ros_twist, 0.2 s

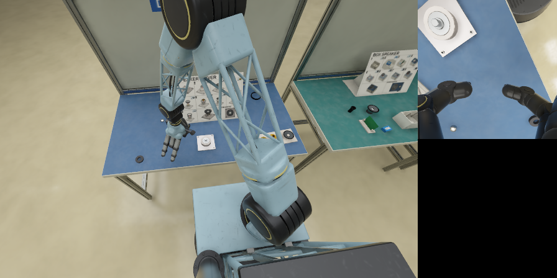R 514 287 103, -1 -1 -100, -81 59 0, 48, tips 0 -37 158, 30 124 157, 0 34 160, -30 124 157. Base. Camera 8 195 917, 52 -7 -85, -13 -99 0

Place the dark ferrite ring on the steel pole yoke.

twist: {linear: {x: -0.047, y: 0.232, z: 0.004}, angular: {x: -0.01, y: 0.00, z: -0.01}}
gripper: {position: 0.048}
thumb: {thumb_x: 0.000, thumb_y: 0.000, thumb_z: 0.000}
index: {index_x: 0.000, index_y: 0.000, index_z: 0.000}
middle: {middle_x: 0.000, middle_y: 0.000, middle_z: 0.000}
ring: {ring_x: 0.000, ring_y: 0.000, ring_z: 0.000}
cmd_vel: {linear: {x: 0.000, y: 0.000}, angular: {z: 0.00}}
